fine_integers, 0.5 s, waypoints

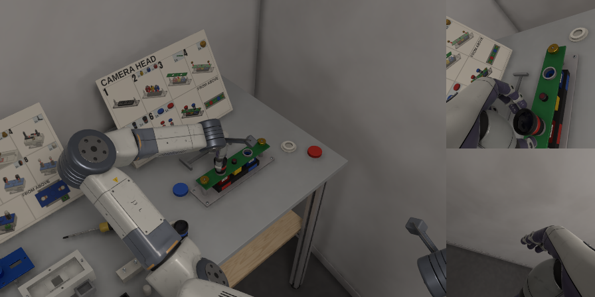R 519 42 275, 0 0 -100, 100 0 0, 96, tips 15 -12 123, 21 106 124, 4 106 125, -13 107 122, -28 104 102. L 250 664 115, 0 0 -100, -40 -92 0, 43, tips 15 -18 125, 24 -76 125, 6 -75 125, -10 -40 66, -22 -39 59. Base. Camera -17 -206 1097, 21 67 -72, 95 -30 0
51869,4228,27501,22225,22201,1,9600,1496,-1195,12309,2111,10564,12424,395,10617,12530,-1254,10667,12163,-2810,10437,10222,24999,66442,11457,30730,-6378,-70,4266,1479,-1802,12464,2364,-7588,12516,599,-7548,12503,-1022,-4022,6566,-2151,-3923,5897,0,0,0

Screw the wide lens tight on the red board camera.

51919,4206,27429,22212,22197,-9,9600,1495,-1193,12310,2113,10562,12425,395,10616,12531,-1254,10666,12164,-2810,10436,10223,25078,66452,11419,29719,10211,-33,4369,1469,-1823,12464,2369,-7569,12519,597,-7554,12499,-1024,-4027,6604,-2140,-3927,5881,-4,8,6
